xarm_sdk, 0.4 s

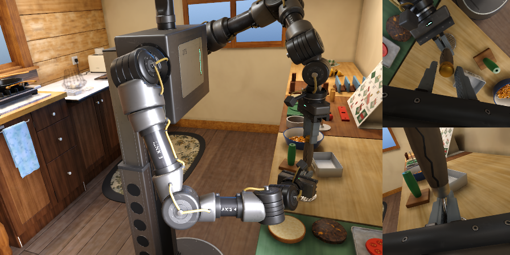R 529 -8 76, 34 93 -14, 94 -34 0, 5. L 524 -25 221, 0 0 -100, -44 90 0, 33. Base. Camera 493 -923 632, -35 85 -39, 93 35 -7
right.set_servo_cartesian([529.3, -8.3, 75.8, 179.3, -82.0, 70.6])
right.set_gripper_position(39)
left.set_servo_cartesian([523.8, -25.2, 221.0, -180.0, -0.1, -153.8])
left.set_gripper_position(259)
base.move(0.0, 0.0, 0.0)

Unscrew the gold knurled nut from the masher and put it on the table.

right.set_servo_cartesian([529.1, -8.4, 76.0, 179.1, -82.0, 70.8])
right.set_gripper_position(0)
left.set_servo_cartesian([523.1, -25.0, 221.8, -180.1, 0.1, -125.7])
left.set_gripper_position(112)
